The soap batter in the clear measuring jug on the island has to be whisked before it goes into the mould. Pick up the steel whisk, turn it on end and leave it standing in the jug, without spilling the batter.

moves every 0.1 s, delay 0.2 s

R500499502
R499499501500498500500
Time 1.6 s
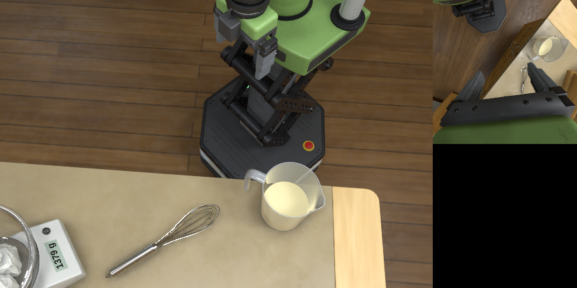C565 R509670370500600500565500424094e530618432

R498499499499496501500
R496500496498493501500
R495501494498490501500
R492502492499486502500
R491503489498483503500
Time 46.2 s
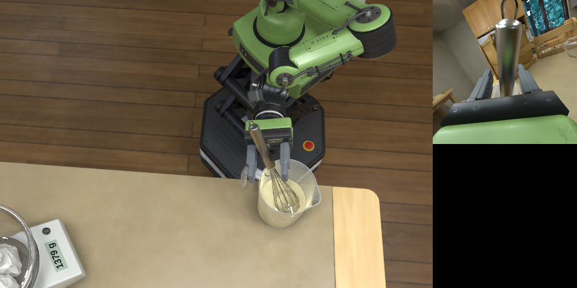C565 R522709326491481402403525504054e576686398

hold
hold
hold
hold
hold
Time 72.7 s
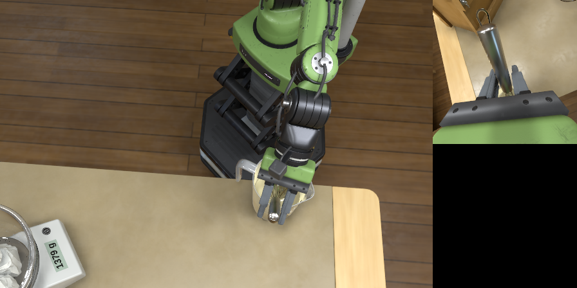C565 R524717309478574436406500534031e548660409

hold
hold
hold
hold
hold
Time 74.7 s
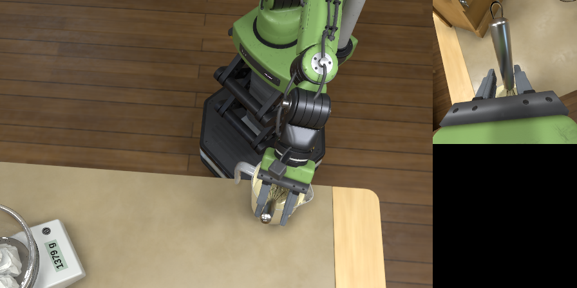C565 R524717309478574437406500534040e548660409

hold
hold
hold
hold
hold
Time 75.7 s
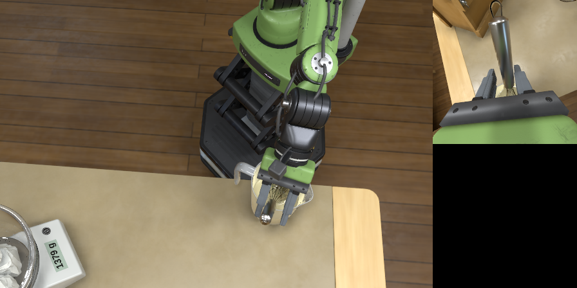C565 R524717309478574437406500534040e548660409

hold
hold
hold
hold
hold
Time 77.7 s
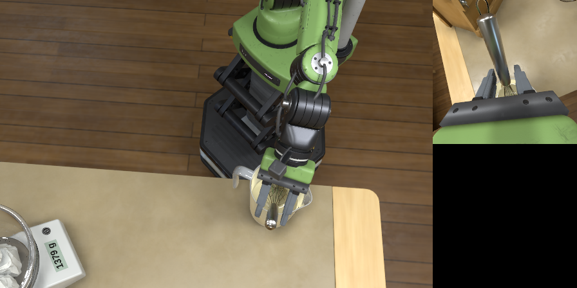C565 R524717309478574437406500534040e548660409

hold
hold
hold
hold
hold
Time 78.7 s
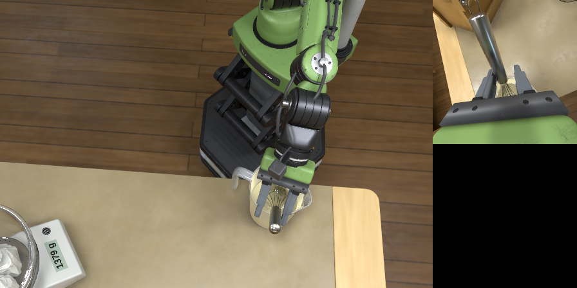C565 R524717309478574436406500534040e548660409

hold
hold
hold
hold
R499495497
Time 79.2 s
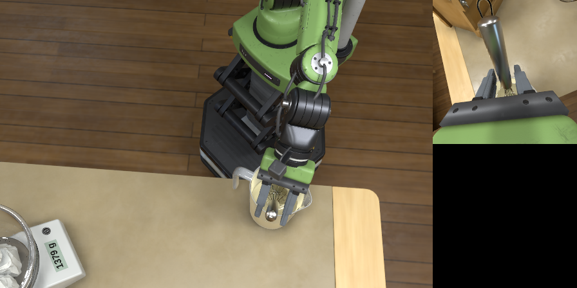C565 R523717309477574436406500534040e548660409

R497491491
R495490486
R493492484
R493493486
R495494489
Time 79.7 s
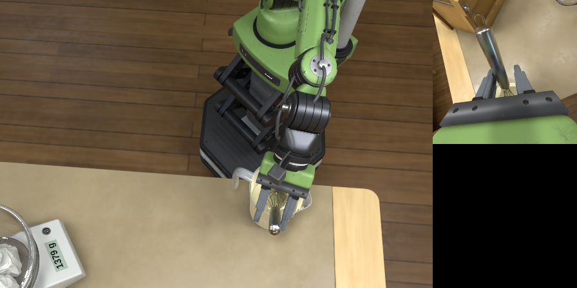C565 R522715305478574437406500534040e547663406

R498495495
hold
hold
R500498502500500500496
hold
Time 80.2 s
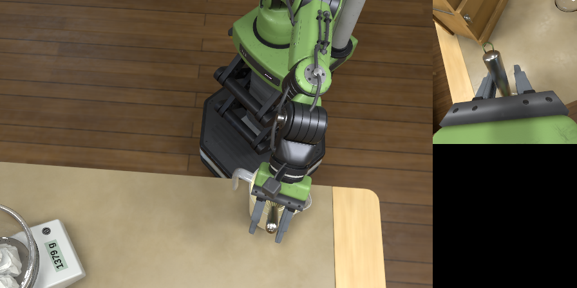C565 R520713299478574437406500534040e544668401

hold
hold
R500499502500500500496
hold
R501498501499500500496
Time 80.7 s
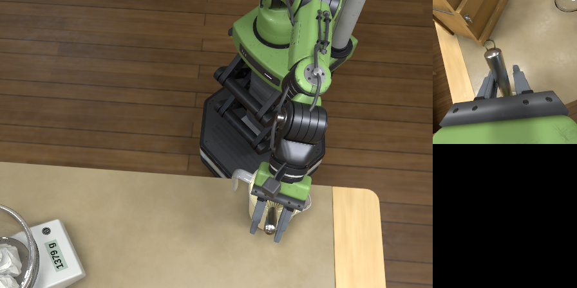C565 R520713300478574437406500534036e544668401

hold
R500498502500500500496
hold
R500499502500500500496
hold
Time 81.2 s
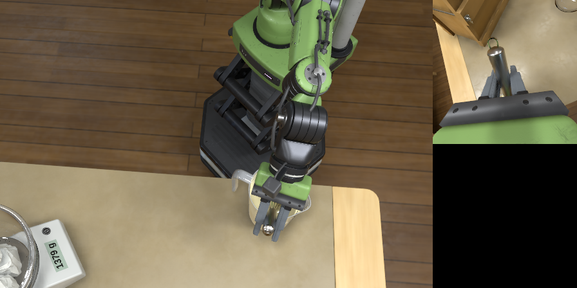C565 R520713299478574437406501534025e544668401

hold
hold
hold
hold
hold
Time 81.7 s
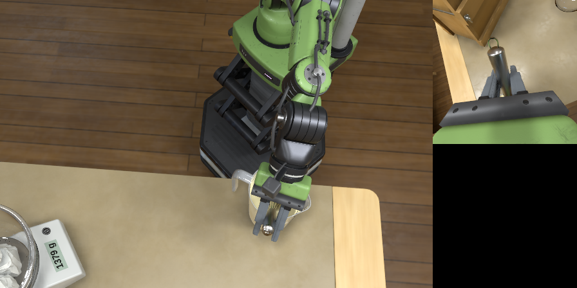C565 R520713299478574437406500534025e544668401

hold
hold
hold
hold
hold
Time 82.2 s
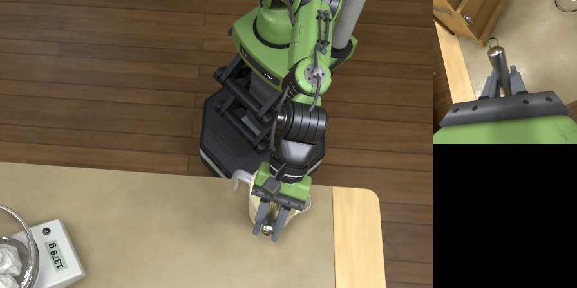C565 R520713299478574437406500534025e544668401

hold
hold
hold
hold
hold
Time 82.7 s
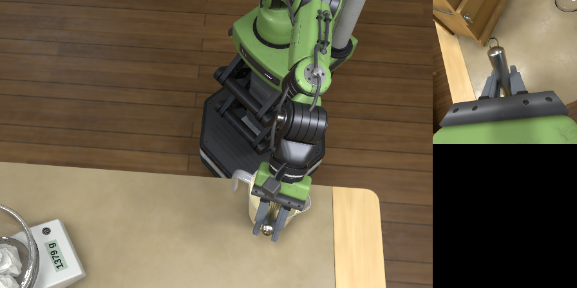C565 R520713299478574437406500534025e544668401

hold
hold
hold
hold
hold
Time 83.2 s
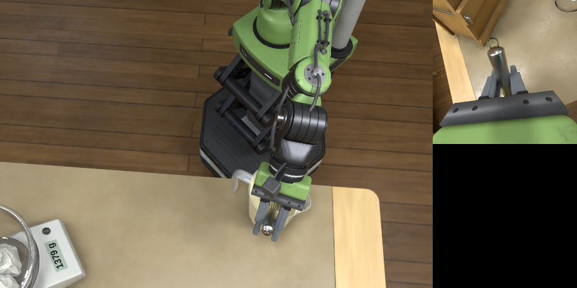C565 R520713299478574437406500534025e544668401

hold
hold
hold
hold
hold
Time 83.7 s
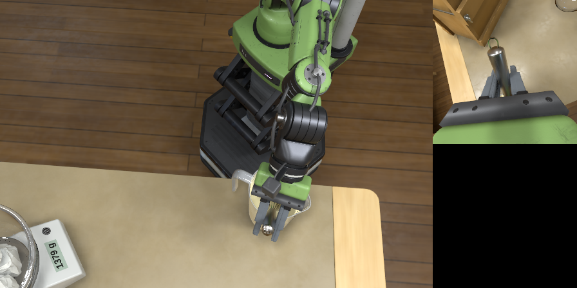C565 R520713299478574437406500534024e544668401

hold
hold
hold
hold
hold
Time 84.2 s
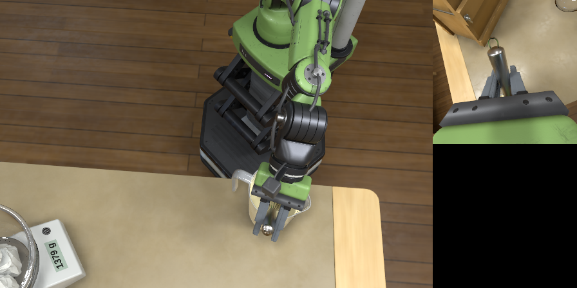C565 R520713299478574437406500534024e544668401

hold
hold
hold
hold
hold
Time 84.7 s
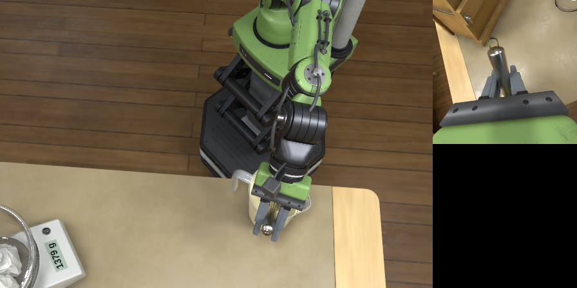C565 R520713299478574437406500534024e544668401

hold
hold
hold
hold
hold
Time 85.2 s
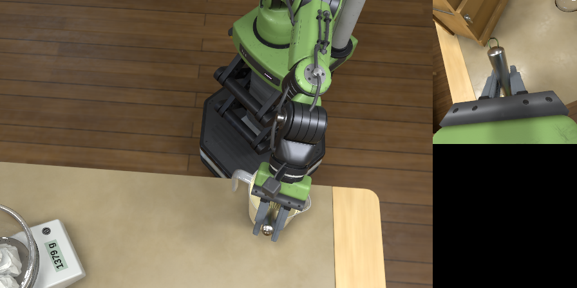C565 R520713299478574437406500534024e544668401

hold
hold
R500496504498500501500
R501495506496500502500
R501497507495500501500
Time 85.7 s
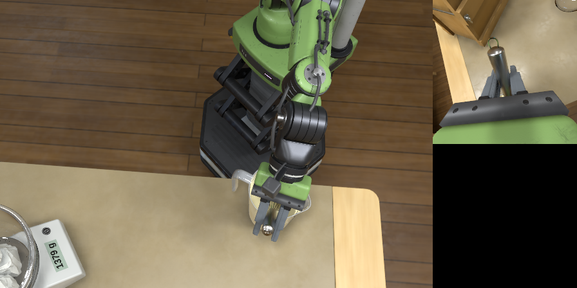C565 R520713299478574437406500534024e544668401

R501500507496500501500
hold
hold
R501499502
hold
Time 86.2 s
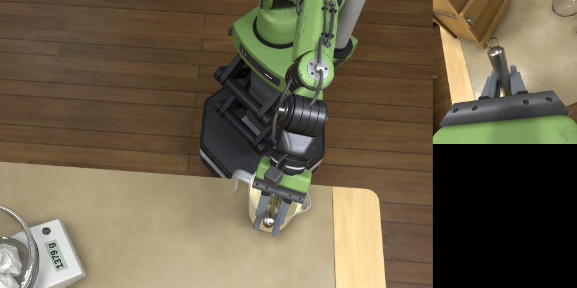C565 R520713302476569432406501534025e547664405

hold
hold
hold
hold
hold
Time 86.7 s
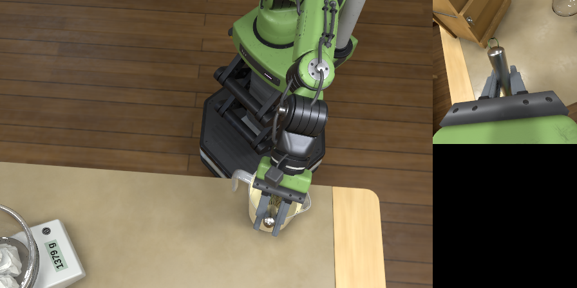C565 R521713302476569432406500534025e547664405

hold
hold
hold
hold
hold
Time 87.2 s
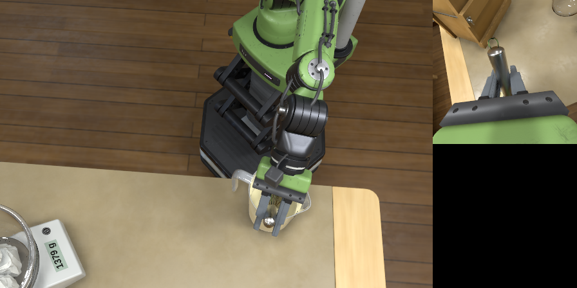C565 R521713302476569432406500534025e547664405

hold
hold
hold
hold
hold
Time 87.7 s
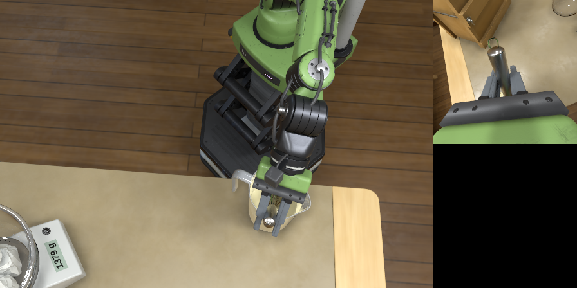C565 R521713302476569432406500534025e547664405

hold
hold
hold
hold
hold
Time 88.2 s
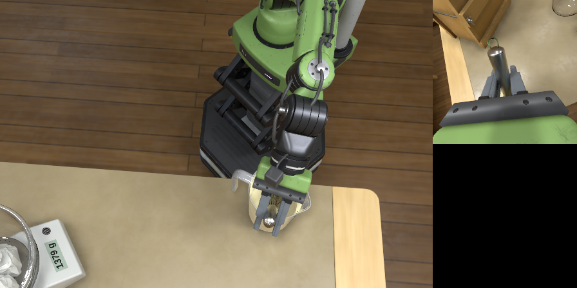C565 R521713302476569432406500534025e547664405

hold
hold
hold
hold
hold
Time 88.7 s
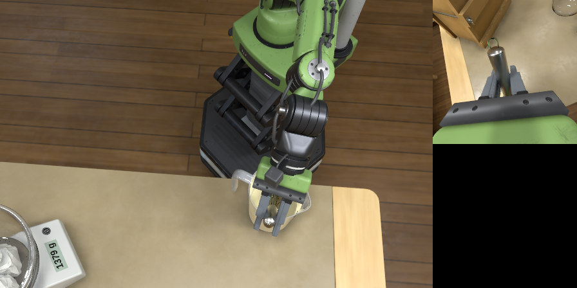C565 R521713302476569432406500534024e547664405

hold
hold
hold
hold
hold
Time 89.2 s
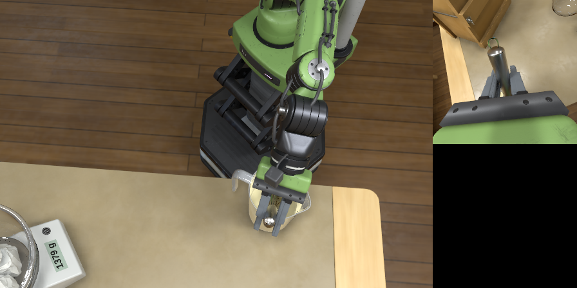C565 R521713302476569432406500534024e547664405

hold
hold
hold
hold
hold
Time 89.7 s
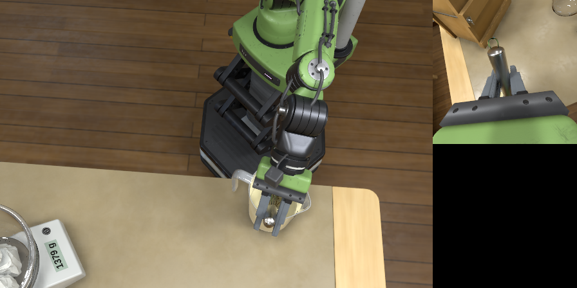C565 R521713302476569432406500534024e547664405

hold
hold
hold
hold
hold
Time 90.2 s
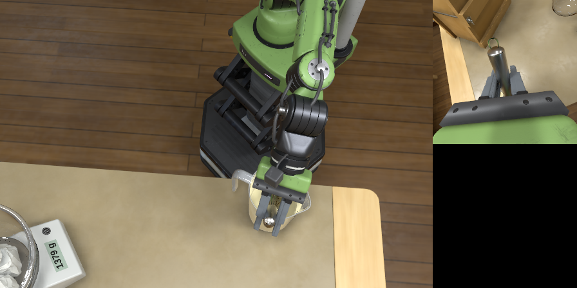C565 R521713302476569432406500534024e547664405

hold
hold
hold
hold
hold
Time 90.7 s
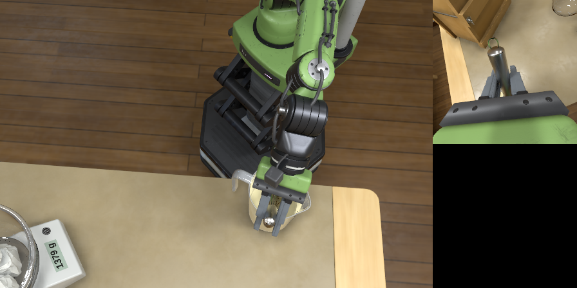C565 R521713302476569432406500534024e547664405

hold
hold
hold
hold
hold
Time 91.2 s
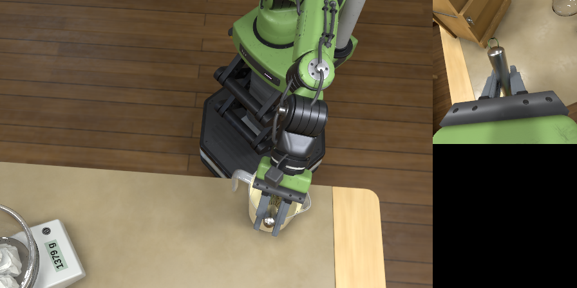C565 R521713302476569432406500534024e547664405

hold
hold
hold
hold
hold
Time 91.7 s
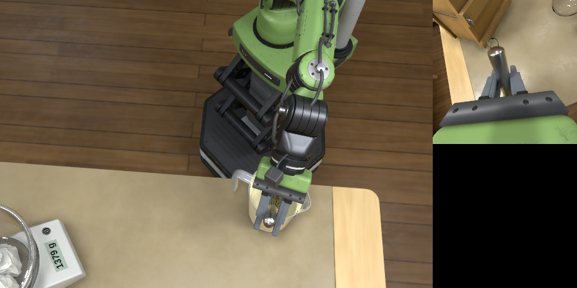C565 R521713302476569432406500534024e547664405

hold
hold
hold
hold
hold
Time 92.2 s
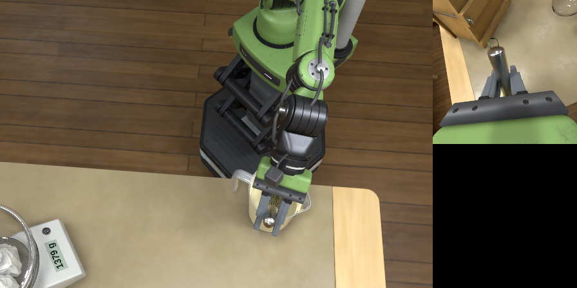C565 R521713302476569432406500534024e547664405

hold
hold
hold
hold
hold
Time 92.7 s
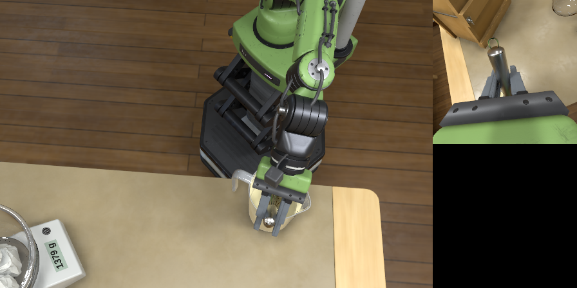C565 R521713302476569432406500534024e547664405

hold
hold
hold
hold
hold
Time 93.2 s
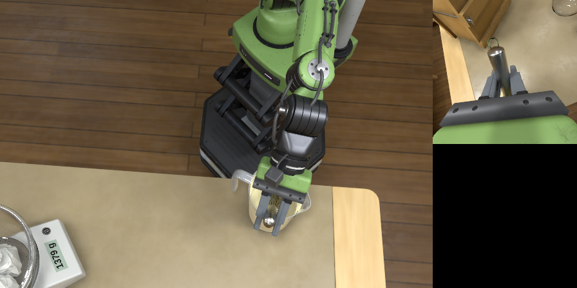C565 R521713302476569432406500534024e547664405

hold
hold
hold
hold
hold
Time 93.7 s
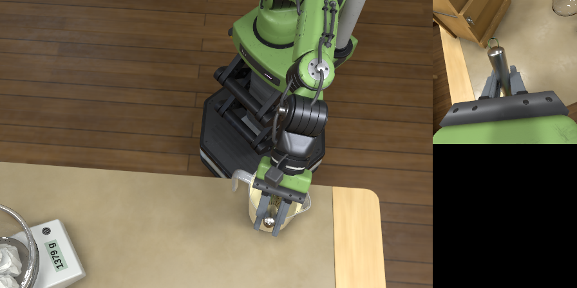C565 R521713302476569432406500534024e547664405

hold
hold
hold
hold
hold
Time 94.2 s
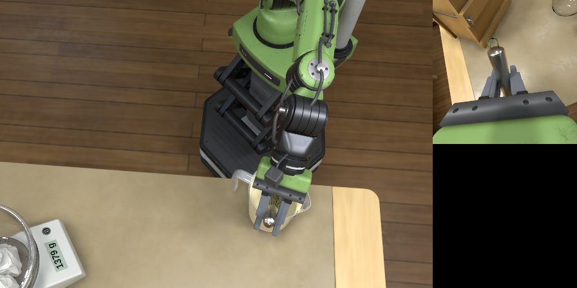C565 R521713302476569432406500534024e547664405

hold
hold
hold
hold
hold
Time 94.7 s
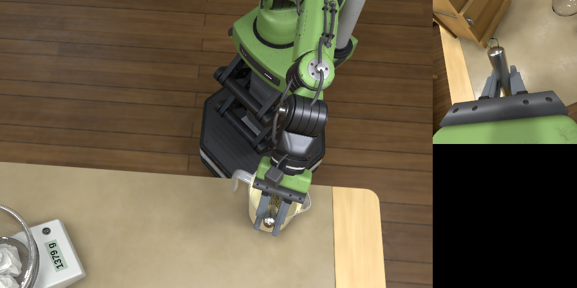C565 R521713302476569432406500534024e547664405

hold
hold
hold
hold
hold
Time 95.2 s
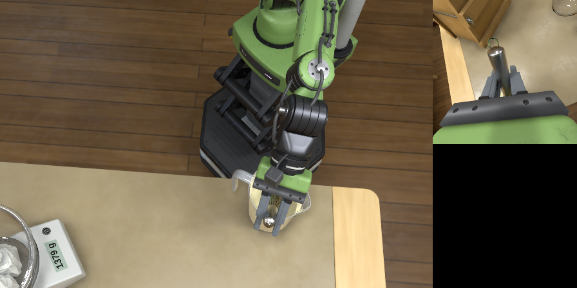C565 R521713302476569432406500534024e547664405

hold
hold
hold
hold
hold
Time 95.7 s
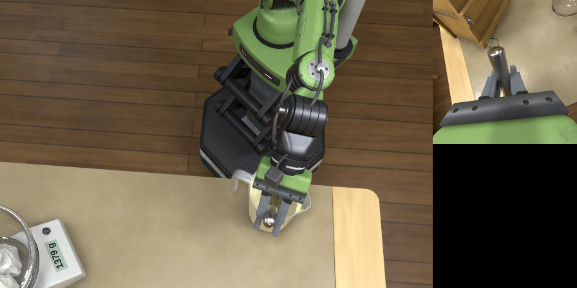C565 R521713302476569432406500534024e547664405

hold
hold
hold
hold
hold
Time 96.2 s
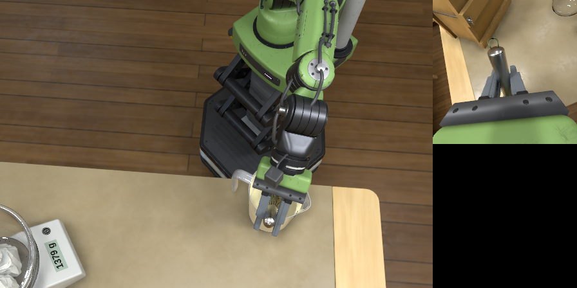C565 R521713302476569432406500534024e547664405

hold
hold
hold
hold
hold
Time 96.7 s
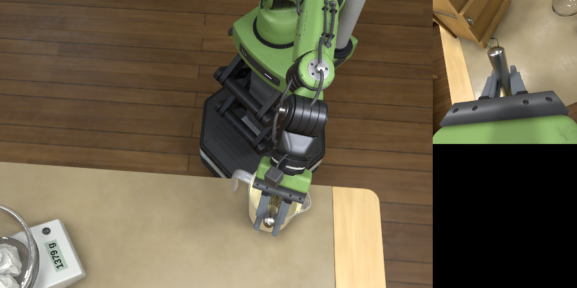C565 R521713302476569432406500534024e547664405

hold
hold
hold
hold
hold
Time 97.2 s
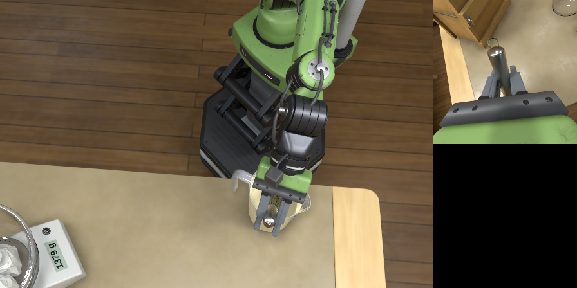C565 R521713302476569432406500534024e547664405

hold
hold
hold
R500498502500500500509
hold
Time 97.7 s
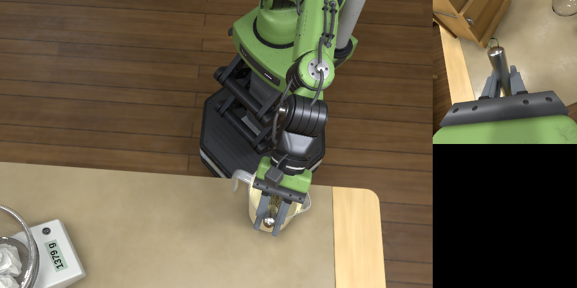C565 R521713302476569432406500534024e547664405

hold
hold
hold
hold
R500498501500500500509
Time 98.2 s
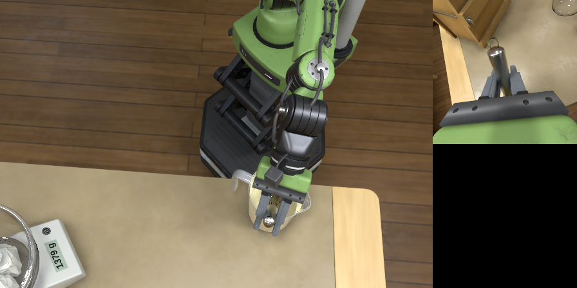C565 R521713302476569432406500534025e547664405

hold
hold
hold
hold
hold
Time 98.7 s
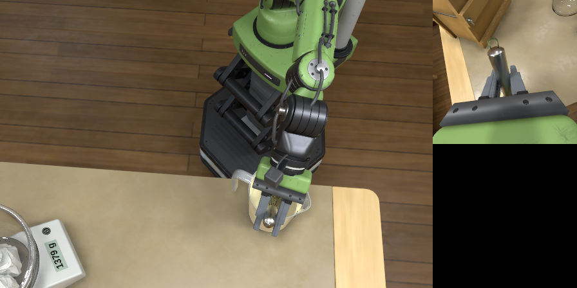C565 R521713302476570432406500534025e547664405

hold
hold
hold
R500498502499500500514
R500498502499500500504
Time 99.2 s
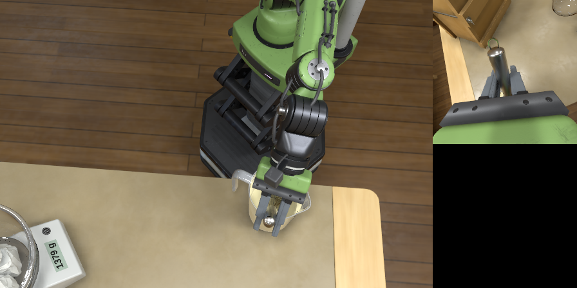C565 R521713302476570432406500534025e547664405

R500498502500500500500
hold
R500499502500500500497
R501499502500500500497
hold
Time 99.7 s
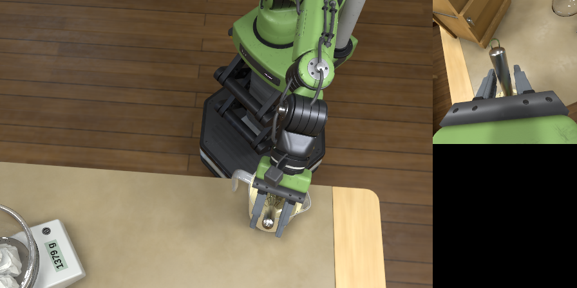C565 R520713302476569432406500534035e547664405

R500498501
hold
hold
R500499502500500500497
hold
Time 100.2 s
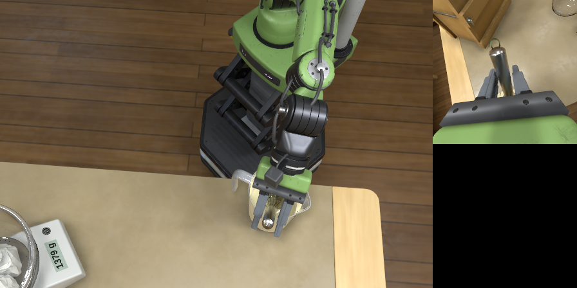C565 R520713302476569432406500534032e547664405

R500498502499500500497
hold
R501498502500500500500
hold
R500499501
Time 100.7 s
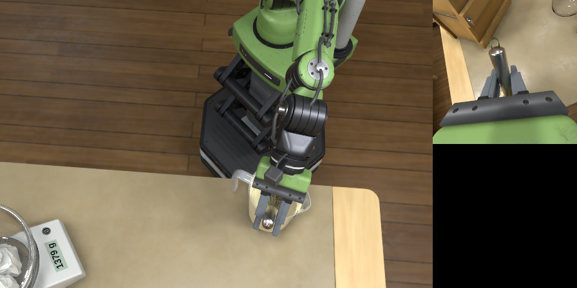C565 R520713302476569432406501534026e547663406

hold
R500498501500500500503
R500498502500500500503
R500498502500500500503
R500498502499500500497
